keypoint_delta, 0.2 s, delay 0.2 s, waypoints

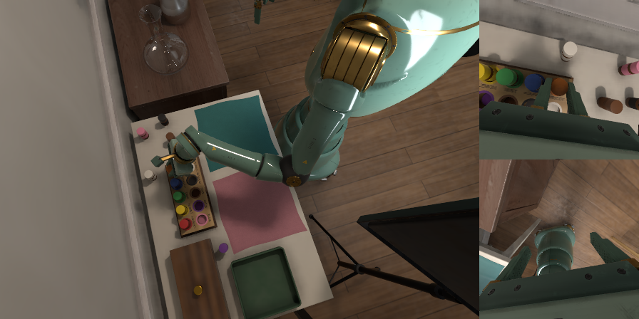R 98 777 819, 0 100 0, 48 0 88, 110. L -227 845 215, -48 86 -14, -27 0 96, 28. Base. Camera 1738, 0 96 28, 100 0 0

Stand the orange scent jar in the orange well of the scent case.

R500500500 L500513500502499492498499508 B500500500
